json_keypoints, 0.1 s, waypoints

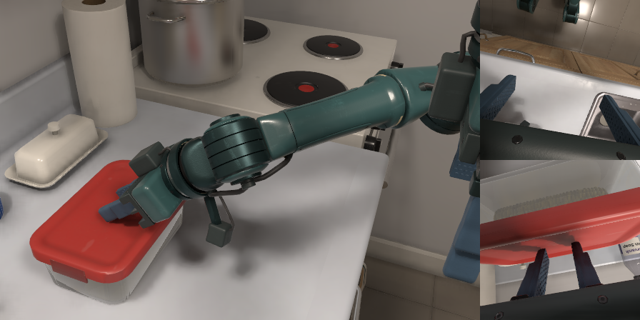R 714 33 87, 79 0 -62, 0 100 -1, 31. L 332 113 271, 0 0 -100, 0 100 0, 110. Camera 393 441 511, 28 -77 -58, -93 -36 3
{"right": {"points": [619.4, 32.7, 161.3, 713.7, 7.1, 87.2, 713.5, 58.1, 86.9]}, "left": {"points": [331.9, 112.8, 390.6, 332.1, 177.6, 270.6, 332.2, 47.6, 270.7]}}

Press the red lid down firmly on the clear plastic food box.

{"right": {"points": [622.2, 33.1, 150.7, 714.1, 7.0, 73.7, 713.8, 58.0, 73.0]}, "left": {"points": [334.1, 112.9, 390.0, 334.1, 177.7, 269.9, 334.2, 47.7, 270.1]}}
